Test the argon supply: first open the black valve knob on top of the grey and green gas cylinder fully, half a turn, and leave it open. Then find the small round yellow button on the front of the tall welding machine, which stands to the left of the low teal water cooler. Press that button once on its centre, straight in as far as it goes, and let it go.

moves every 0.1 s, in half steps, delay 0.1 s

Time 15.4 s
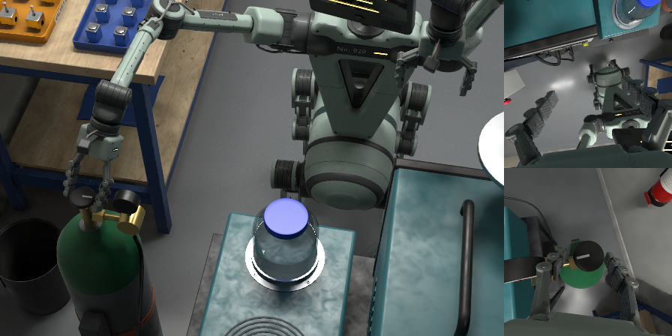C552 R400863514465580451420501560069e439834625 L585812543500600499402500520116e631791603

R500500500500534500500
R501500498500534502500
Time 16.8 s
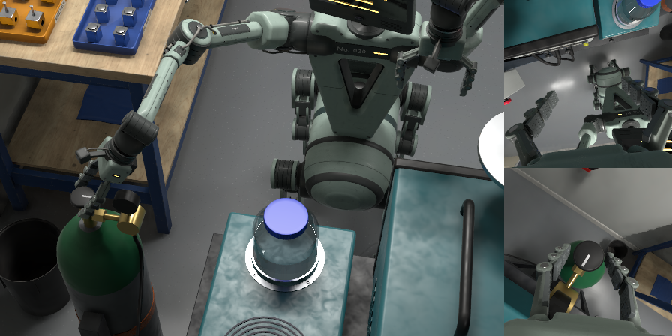C552 R400863513441580487481502598069e456831602 L585812543500600499402500520116e631791603

R500500498500500500465
hold
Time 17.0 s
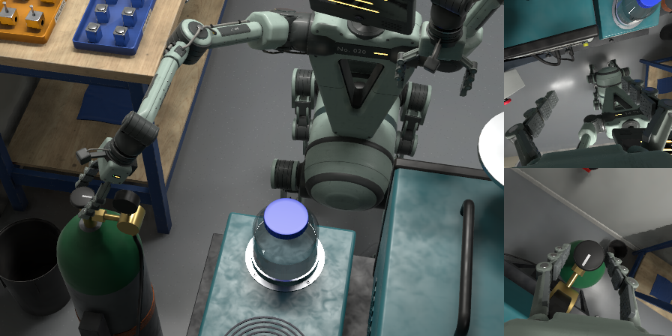C552 R400863513441580488481501598069e456831602 L585812543500600499402500520116e631791603

hold
hold
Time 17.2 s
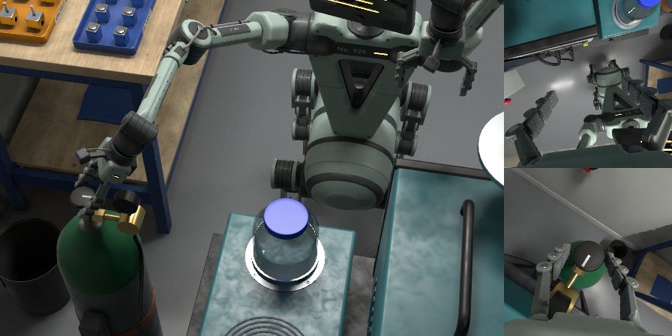C552 R400863513441580488481502598069e456831602 L585812543500600499402500520116e631791603

hold
hold
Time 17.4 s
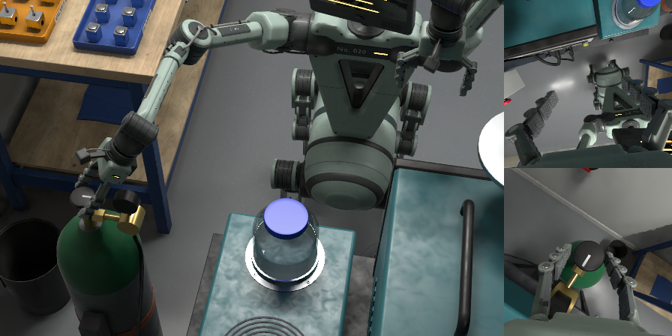C552 R400863513441580488481502598061e456831602 L585812543500600499402500520116e631791603

hold
hold
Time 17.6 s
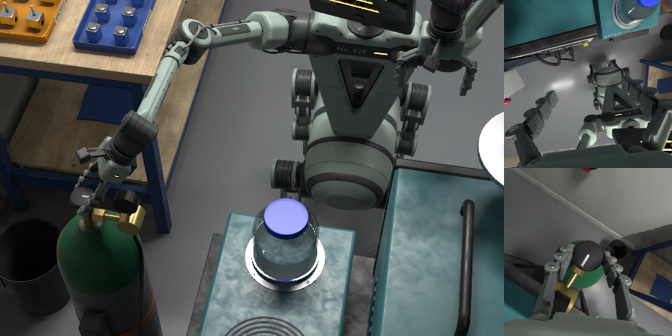C552 R400863514441580488482501598055e456831602 L585812543500600499402500520116e631791603

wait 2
R501500498500498500500
R501500498500490500500
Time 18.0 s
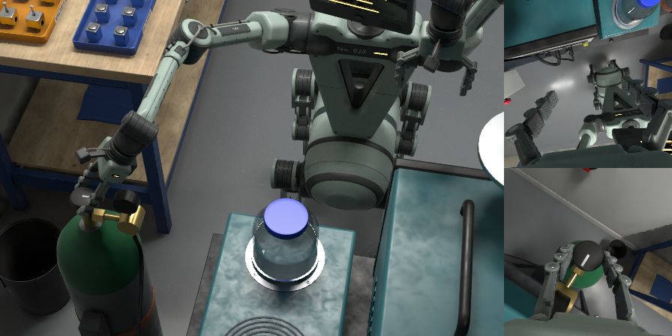C552 R400863514441580488482501598055e456831602 L585812543500600499402500520116e631791603

R501500498500478500500
R500500498500470500500
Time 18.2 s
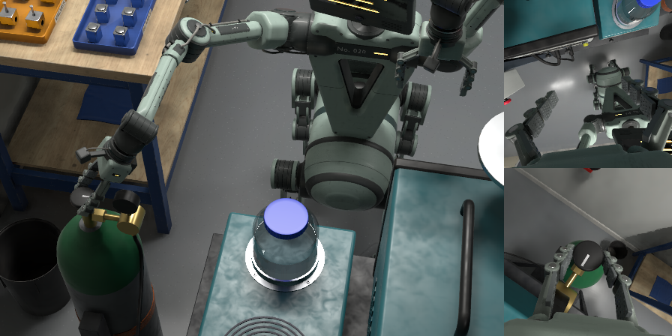C552 R400863514442580485477501597055e455831603 L585812543500600499402500520116e631791603

R500500498500464500500
R501500498500462500500
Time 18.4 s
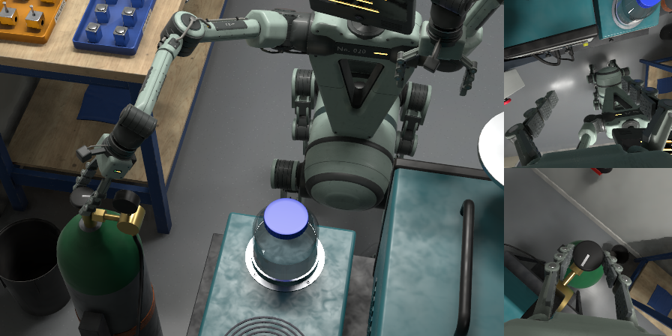C552 R400863514444580479466501594055e452830607 L585812543500600499402500520116e631791603

R501500498500462500500
R501500498500462500500
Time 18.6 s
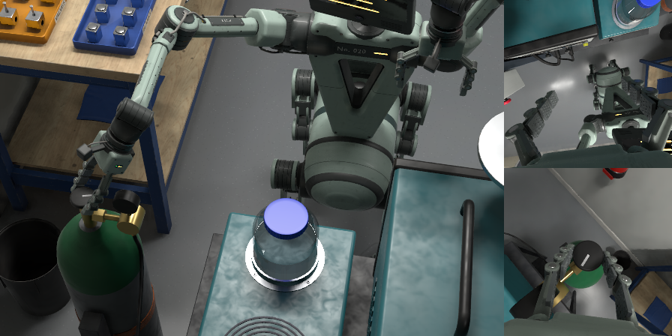C552 R400863514447580471453501588055e448830613 L585812543500600499402500520116e631791603

R500500498500462500500
R501500498500462500500
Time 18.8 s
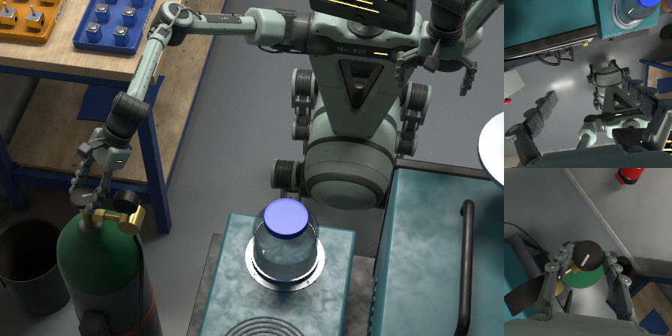C552 R400863514452580464441501581055e445831617 L585812543500600499402500520116e631791603

R501500498500462500500
R501500498500462500500
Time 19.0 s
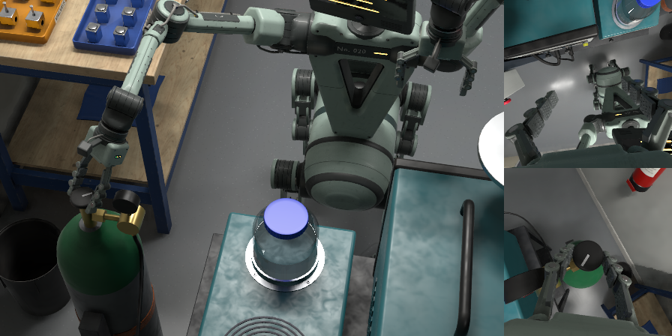C552 R400863514457580458431501572055e442832621 L585812543500600499402500520116e631791603

R500500498500464500500
R500500498500464500500e481524517
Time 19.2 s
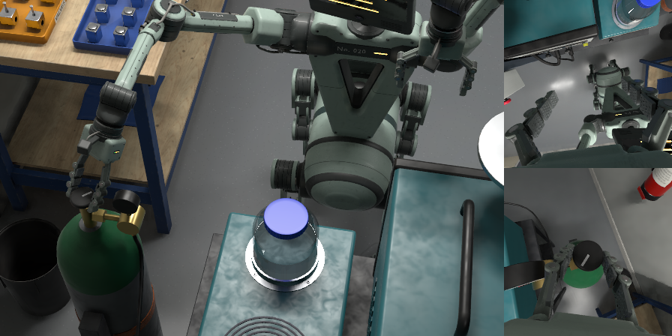C552 R400863515464580452421501562055e440834624 L585812543500600499402500520116e631791603

R500500498500462500500
R500500498498462500500
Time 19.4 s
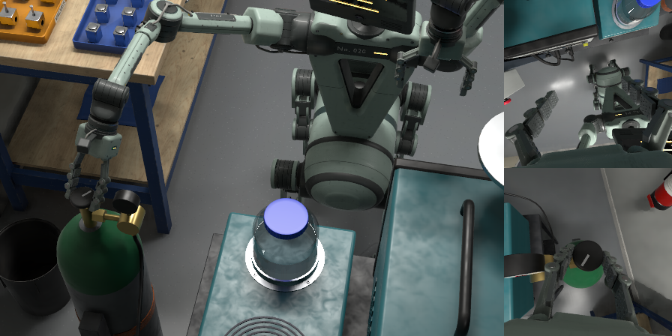C552 R400863515471580448414501551055e438836625 L585812543500600499402500520116e631791603

R500500498498464500500
R500500498500464500500
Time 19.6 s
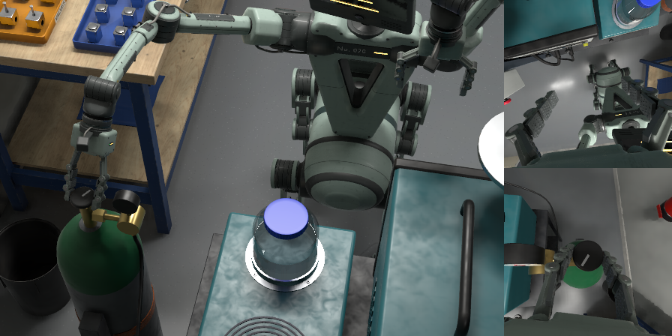C552 R400863515478580444408501538055e437838627 L585812543500600499402500520116e631791603

R500500498500464500500
R500500498500464500500
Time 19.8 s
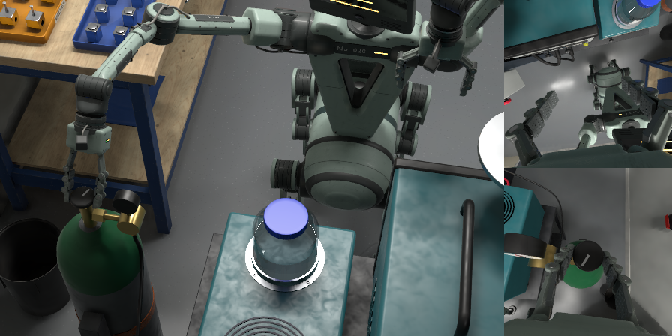C552 R399863515486580442403501525055e436839626 L585812543500600499402500520116e631791603

R499500496500462500500
R499500496500462500500
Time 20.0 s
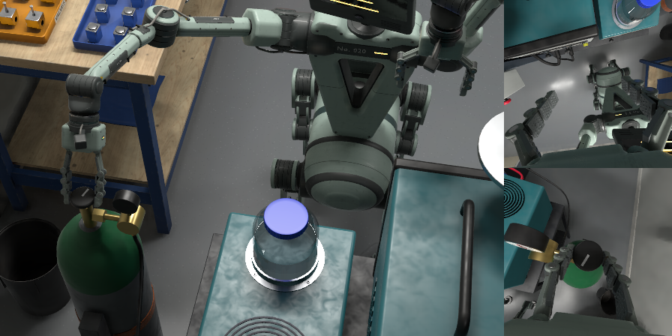C552 R399863515494580440401501512055e436840625 L585812543500600499402500520116e631791603

R499502496500466500500
R499500496500470500500
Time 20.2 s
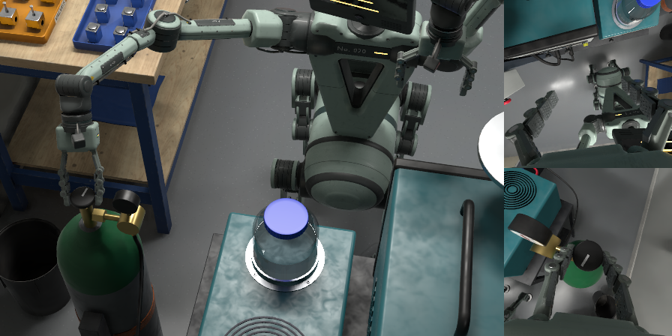C552 R399863515503580440400501497055e437841622 L585812543500600499402500520116e631791603

R499500496500474500500
R499500496500482500500
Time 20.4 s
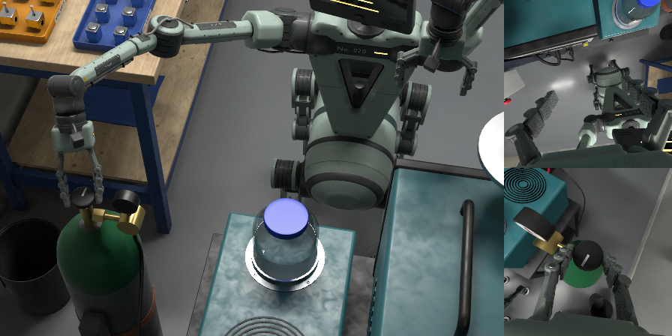C552 R399863516509580441401501487055e439841617 L585812543500600499402500520116e631791603

R500500498498488500500
R500500498498492500500
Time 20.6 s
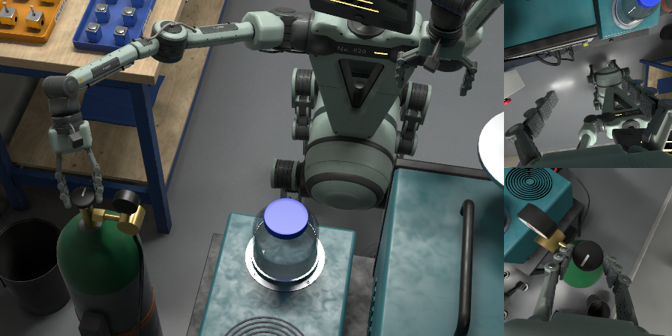C552 R399863515512580442402501481055e441842613 L585812543500600499402500520116e631791603

hold
hold
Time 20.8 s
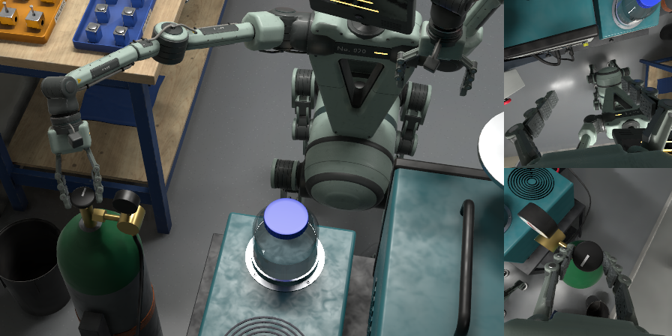C552 R399863515513580441402501480055e442842612 L585812543500600499402500520116e631791603

R500500500500498500517
hold
hold
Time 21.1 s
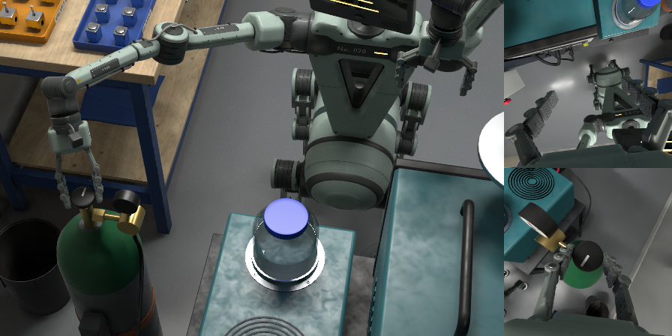C552 R399863515513580441402501480054e442842612 L585812543500600499402500520116e631791603

hold
R500502500
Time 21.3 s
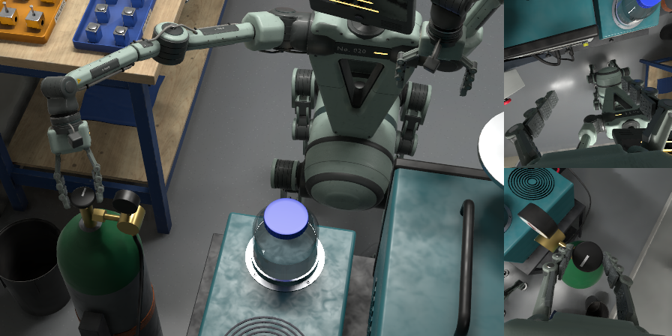C552 R399863515513580441402501479063e442842612 L585812543500600499402500520116e631791603

hold
hold
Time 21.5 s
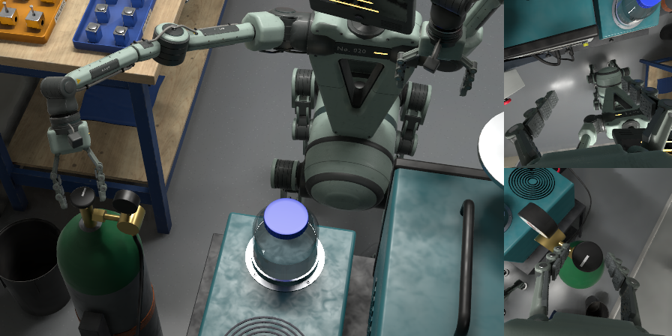C552 R399863515514580441402501479072e443842611 L585812543500600499402500520116e631791603

hold
R500500502
R499494506
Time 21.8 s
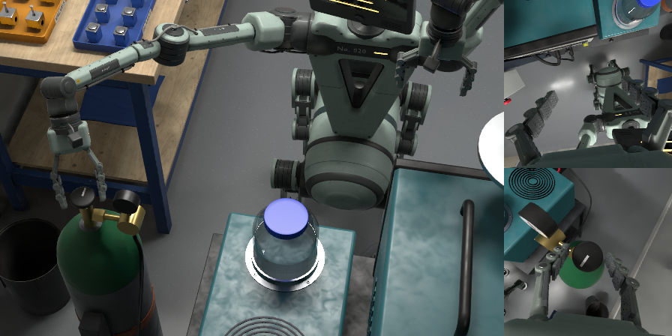C552 R399863515514580441402501479072e443842611 L585812543500600499402500520116e631791603

R498486511
R501478520
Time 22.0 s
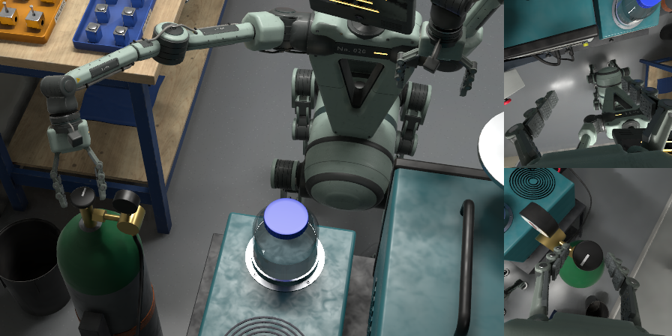C552 R399862516514580441402501479072e442842611 L585812543500600499402500520116e631791603

R503472528500500500505
R505468538
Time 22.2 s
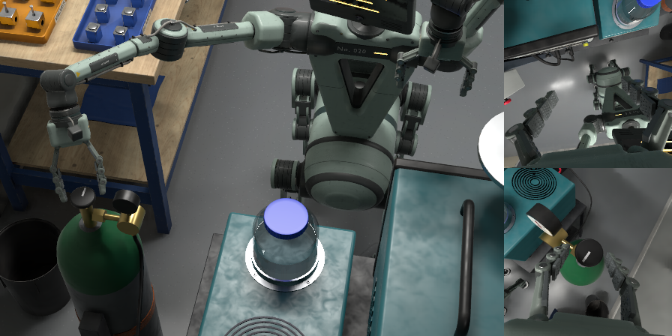C552 R399859519514580442402501479072e442840614 L585812543500600499402500520116e631791603

R511466547500500500516e475494558
R524462558e471502575
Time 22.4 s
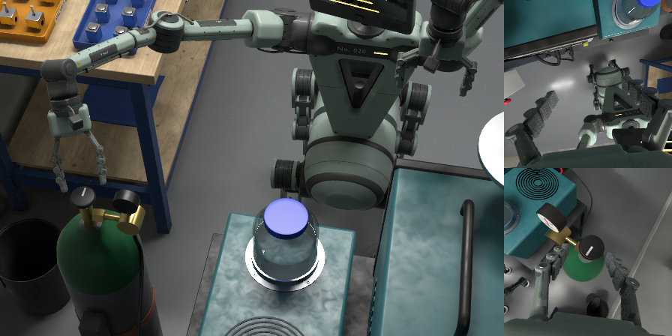C552 R400856523513580441402501479074e439839619 L585812543500600499402500520116e631791603

R537458569500500498520e469504586
R548460577e472508587
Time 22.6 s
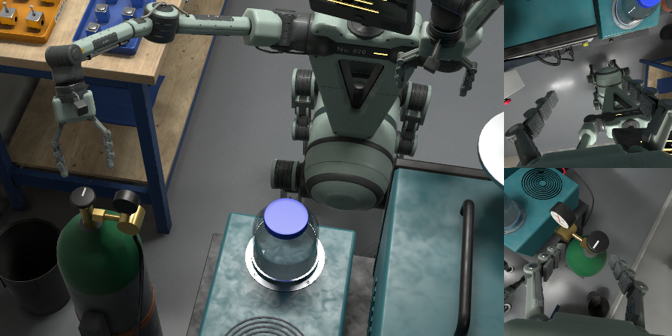C552 R403851530513580441402501479089e436839627 L585812543500600499402500520116e631791603

R550464580501498498517e478512579
R551472576e482520568
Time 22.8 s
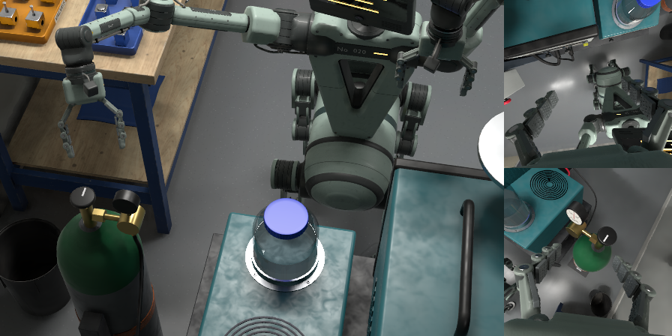C552 R408847539513580441402501479100e432840638 L585812543500600499402500520116e631791603

R552478568502498500513e487522557
R544484555e492520541
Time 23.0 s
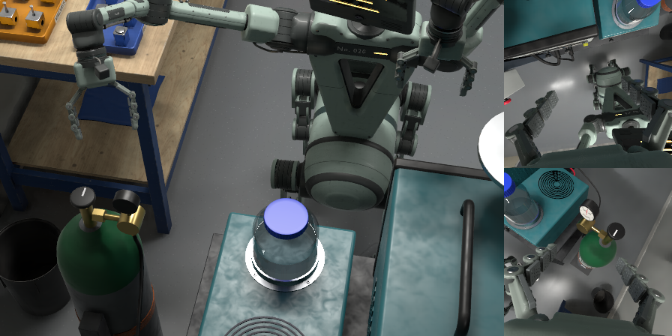C552 R414844547513580441402501479112e430843646 L585812543500600499402500520116e631791603

R532490539
R517496520
